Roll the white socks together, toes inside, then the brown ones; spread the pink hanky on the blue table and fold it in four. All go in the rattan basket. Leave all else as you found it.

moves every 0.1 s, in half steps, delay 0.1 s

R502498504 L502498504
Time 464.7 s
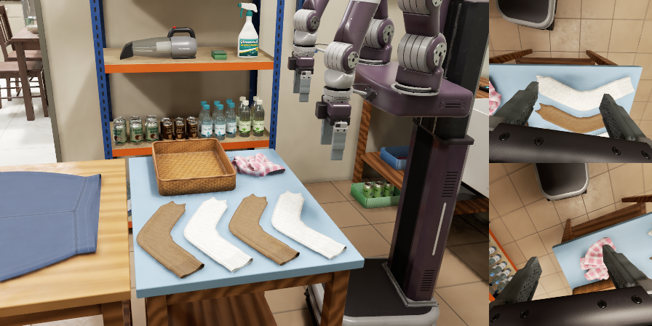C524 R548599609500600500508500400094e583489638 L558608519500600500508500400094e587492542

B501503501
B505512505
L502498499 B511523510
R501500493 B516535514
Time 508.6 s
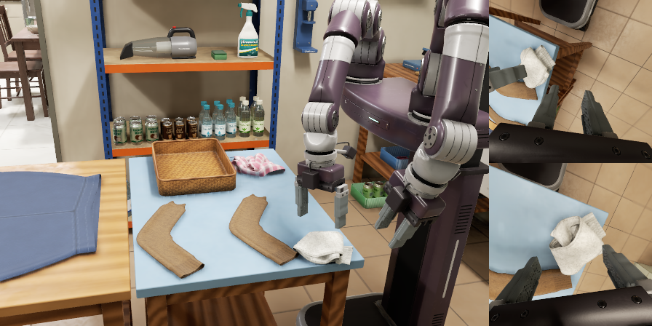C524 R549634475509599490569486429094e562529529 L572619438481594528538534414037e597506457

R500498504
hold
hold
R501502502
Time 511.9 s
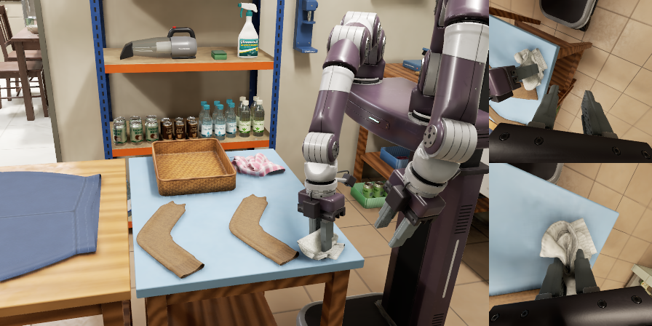C524 R550650470509599488571485431017e562544525 L572619439481594528538534414037e597506457

hold
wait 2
R501502506
R501496506
R497476511
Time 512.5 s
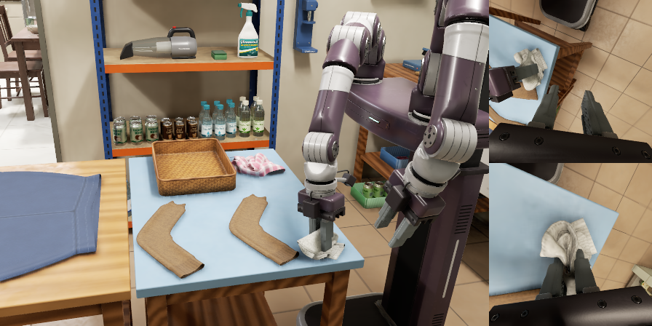C524 R550649471509599489571485431017e562544525 L572619439481594528538534414037e597506457

R493452516
R484436525499502503500
R475434537500506504500
R456446556500512509500
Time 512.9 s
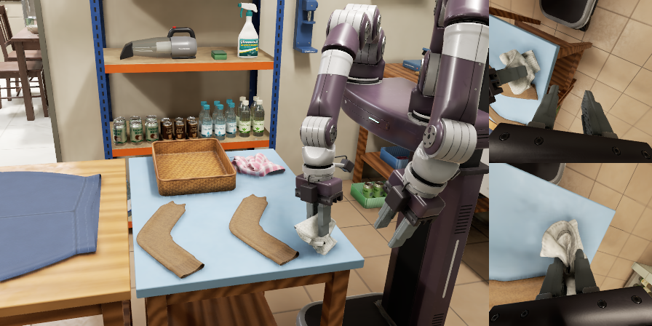C524 R547640474508599488570486430017e562536527 L572619439481594529538534414037e597506457

R439462572500518512500
R429472582499520514500
R424474585500522516500
R425474587500524516500
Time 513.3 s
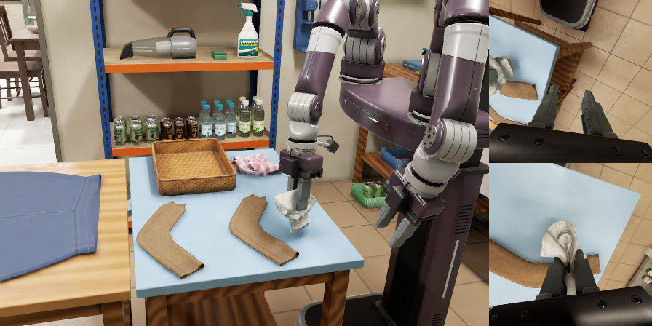C524 R534632488498599486562491422017e557523535 L572619439481594529538534414037e597506457

R425472587500524516500
R425472587498524517500
R426474586500524516500
R425472587501524518500
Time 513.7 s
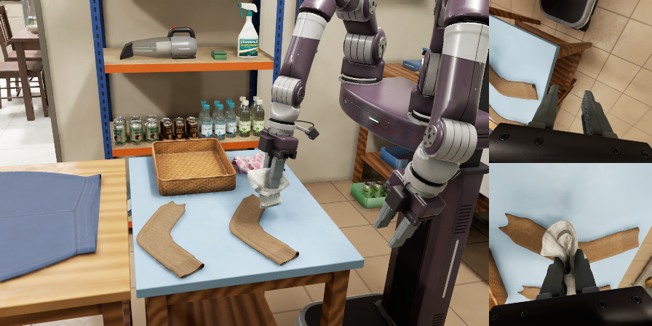C524 R519627505485598486549495413017e552514545 L572619439481594529538534414037e597506457

R425472587501524518500
R426472589498524517500
R425472587498524517500
R425478587499522514500
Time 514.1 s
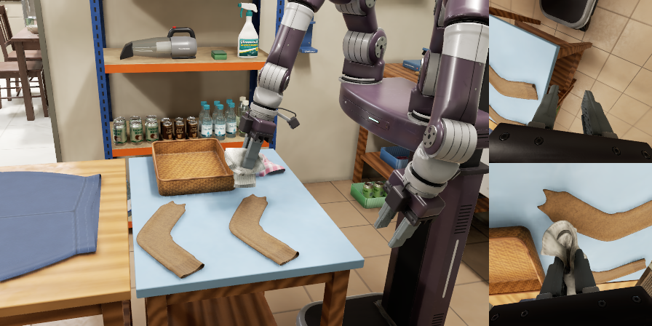C524 R503622523472595488535499406016e548509556 L572619439481594529538534414037e597506457

R422484586500518512500
R424496585500512509500
R424506585
R424514585
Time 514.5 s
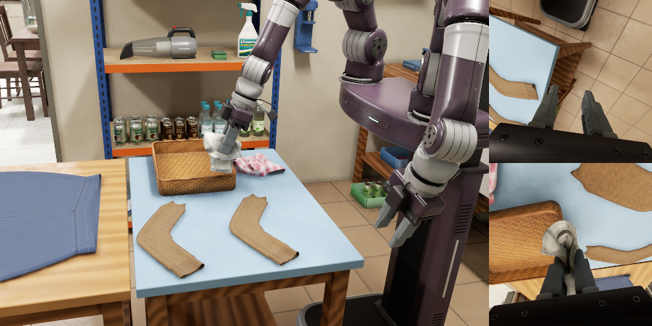C524 R487620540464593491526500403016e543509566 L572619439481594528538534414037e597506457

R421514584
R421512584
R422512586
R420512587
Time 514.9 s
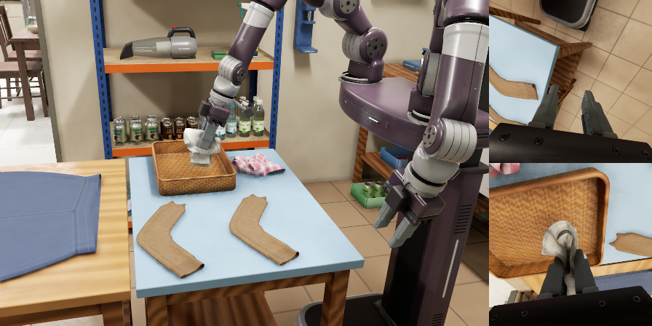C524 R472624556464593491526500403016e530511574 L572619439481594528538534414037e597506457

R418514588
R425516584
R435524581
R453540572501502502500
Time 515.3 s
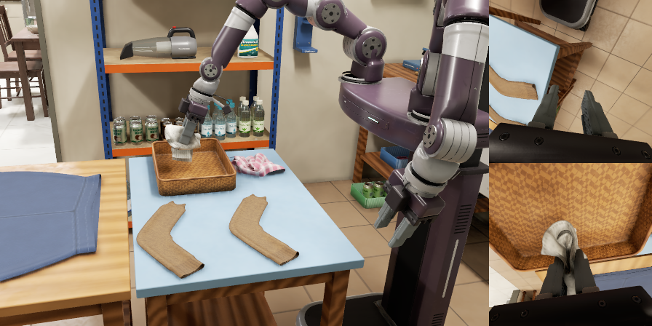C524 R456628573465593491526500403016e521518585 L572619439481594528538534414037e597506457

R471556564
R482564555
R486562549501502502506
R491554542
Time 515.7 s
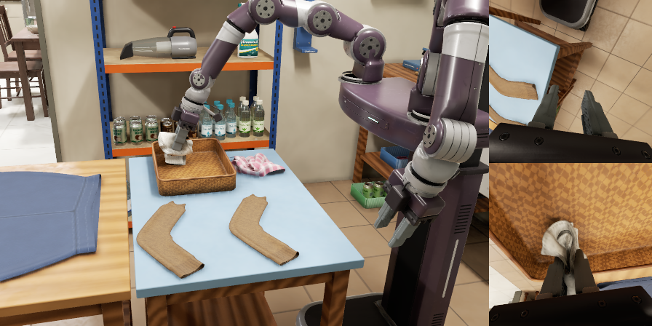C524 R450639585464593491526501403016e515529592 L572619439481594528538534414037e597506457

R493542533498502501512
R497524520498500501500
R501510511501500502516
R502502504
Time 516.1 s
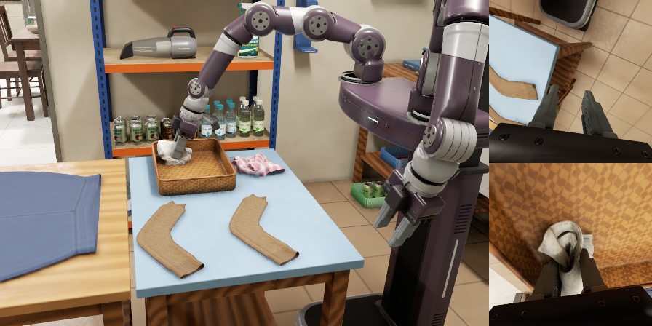C524 R448647590464593491525500403043e513538597 L572619439481594528538534414037e597506457

R501498502
hold
hold
hold
R503496501500500500503 L496500502
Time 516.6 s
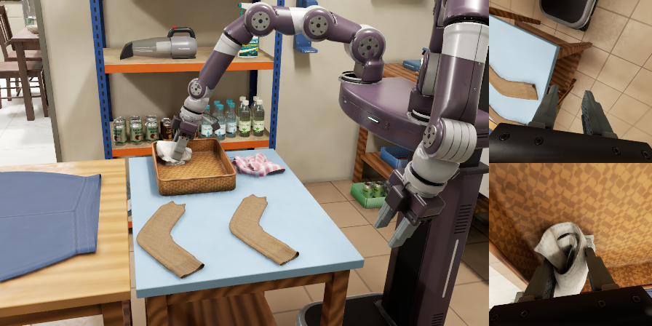C524 R448647590464593492525501403046e513538597 L572619439481594528538534414037e597506457

R504488500 L489500504498500501500
R510468497498500501497 L463504507494498501500
R512446493 L433508511489496501500
R516428491497500499503 L411512517486494503500
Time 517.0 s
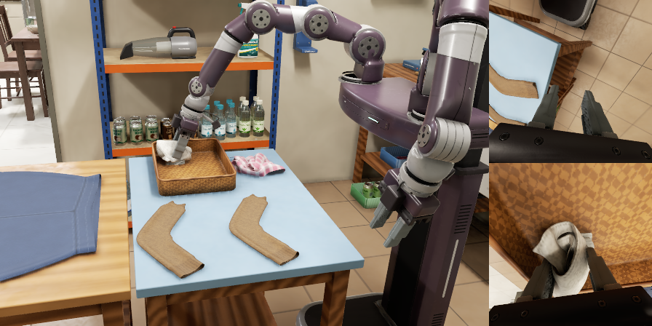C524 R449644590464593491525501403045e514535596 L568619439480594527539532414037e595506458

R519422485 L398514517485492506497
R520438462498498501500 L393514517485492506500
R520458437499496503494 L391514517485492506500
R518478412497494504500 L393514517485492506500
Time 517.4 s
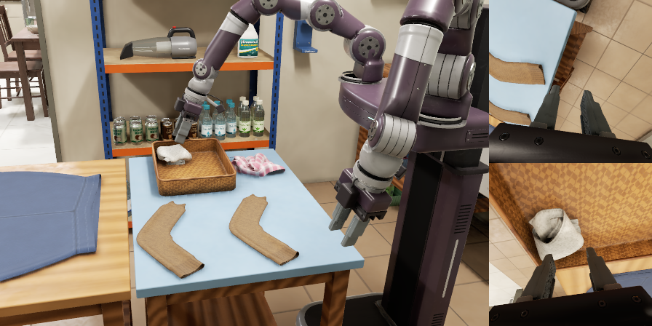C524 R452630586463592490526500403048e518522594 L548623443478596516542524413034e584508462

R518488399498492505497 L391512517483492507500
R518494392497492506500 L392512518483492507500
R519494389497492506496 L392512518483492507500
R519494389497492506500 L393512517483492507500
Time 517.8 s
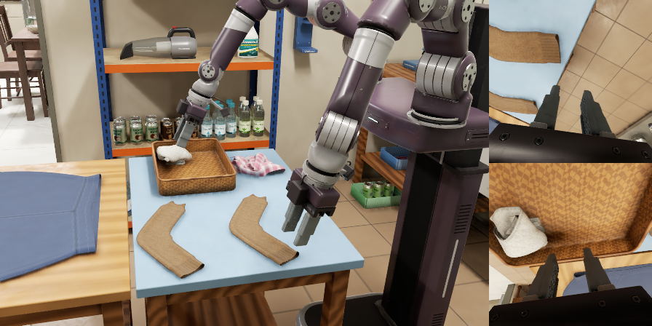C524 R456627566460591487530500405039e521519583 L526626446475597504547516413034e571512468

R519494389497490506497 L392512518485492506500
R516496391497490506500 L391512517485492506500
R515500394498492505500 L392512518484492504500
R511512403 L392512518482492505500
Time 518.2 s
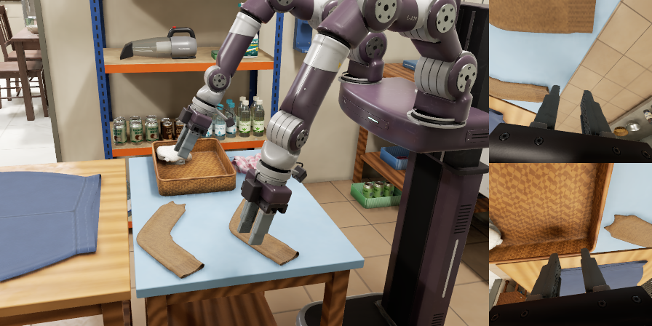C524 R460627544457589482536499407032e524519570 L504629450472596492551508415034e557518473

R506528415 L395514517483492507500
R502542428499500503500 L412526510488494507500
R500548438 L428538503491496505500
R497548445498500501500 L449542498
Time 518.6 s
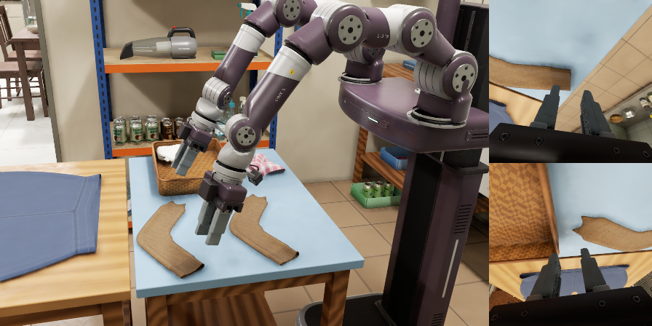C524 R460632525456588482538500408032e526528560 L483634453470594481556501417034e546530480

R495542450 L466538496
R499528469 L484524495
R501512486
hold
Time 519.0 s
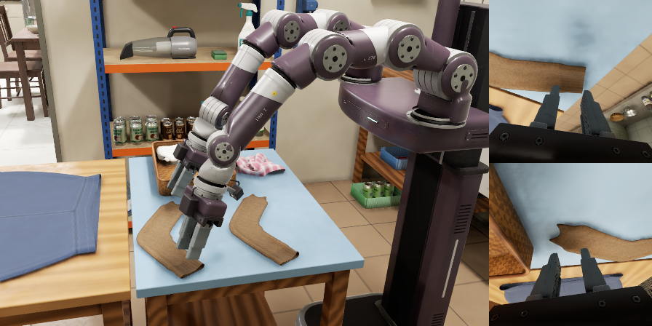C524 R459641515456588482538500408032e526540554 L475642452470593479556500417034e542542480

R503500501
hold
hold
R504504503 L499504503
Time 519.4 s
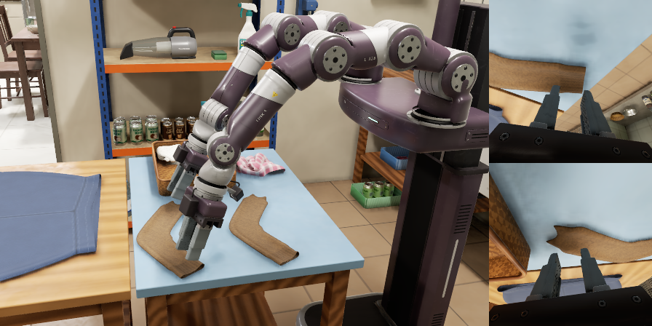C524 R459642514456588481538500408032e526541553 L475642452469593479556500417034e542542480

R506514503 L498512505500498500500
R509530504 L499526507
R509540504 L499536507
R508534502 L498530505500500500500
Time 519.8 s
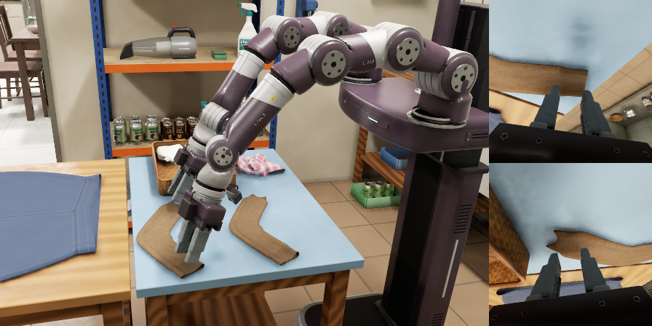C524 R460645514456588481538500408032e526543553 L474645452470593479557500418034e541545481

R505518502 L499516503
L501504502500500500497
L503500501500500500508
hold
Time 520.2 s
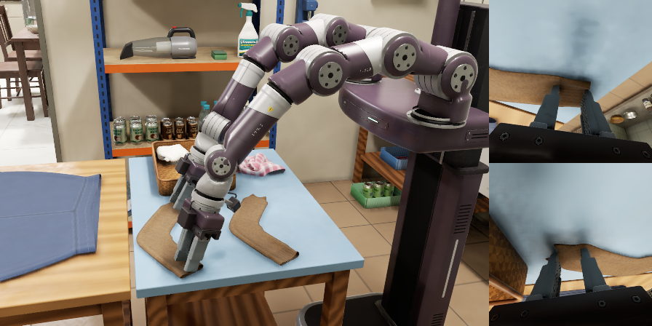C524 R461650514456588481538500408032e526548553 L474649453470593479557500418031e541549481

R501500502
hold
hold
hold
